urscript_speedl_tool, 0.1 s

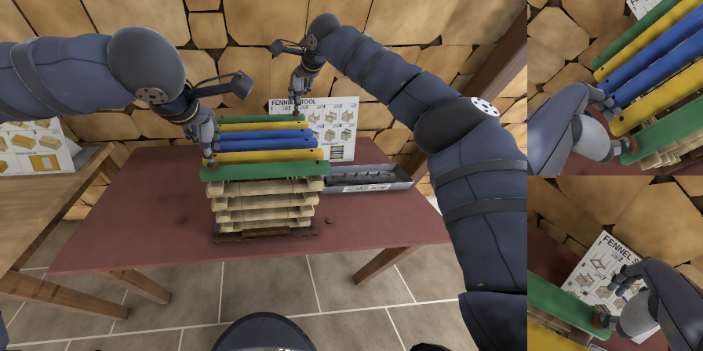R 108 251 598, -1 100 0, -8 0 100, 32, tips 15 24 124, 24 71 125, 6 71 125, -10 40 66, -22 40 59. L -121 251 328, 0 100 -1, 8 -1 -100, 32, tips 15 -24 124, 24 -71 125, 6 -71 125, -10 -41 66, -21 -39 60. Base. Head -1 45. Camera 568, 0 71 71, 100 0 0

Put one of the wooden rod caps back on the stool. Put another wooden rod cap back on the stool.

speedl(in_tool([0.000, -0.067, -0.008, 0.00, 0.00, 0.00]), a=5) # right
rq_move(161) # right
set_thumb([0.000, -0.010, 0.006]) # right
set_index([0.000, 0.000, 0.000]) # right
set_middle([0.000, 0.000, 0.000]) # right
set_ring([0.000, 0.000, 0.000]) # right
set_little([0.000, 0.000, 0.000]) # right
speedl(in_tool([0.002, 0.066, -0.009, 0.00, 0.00, 0.00]), a=5) # left
rq_move(160) # left
set_thumb([0.000, 0.000, 0.000]) # left
set_index([0.000, 0.000, 0.000]) # left
set_middle([0.000, 0.000, 0.000]) # left
set_ring([0.000, 0.000, 0.000]) # left
set_little([0.000, 0.000, 0.000]) # left
set_base([0.000, 0.000, 0.00])
set_head([0.00, 0.00])
